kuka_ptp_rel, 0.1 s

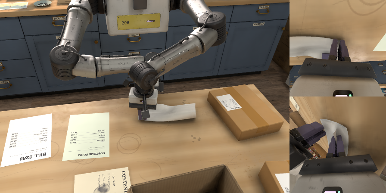R joints 74 19 -96 113 26 -99 15, 511 -26 878, 71 -13 -69, -68 13 -73, 2. L joints 91 2 -105 71 96 -77 -129, 563 -68 890, 0 0 -100, -30 -95 0, 7. Torso joints 279. Base. Camera 1201 -194 1503, -76 16 -63, 19 98 1

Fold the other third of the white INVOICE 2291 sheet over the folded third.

R: GRIP(0.0)
L: PTP_REL {A1 0.60, A2 1.04, A3 -0.34, A4 0.67, A5 0.52, A6 0.12, A7 -0.52}
L: GRIP(8.5)
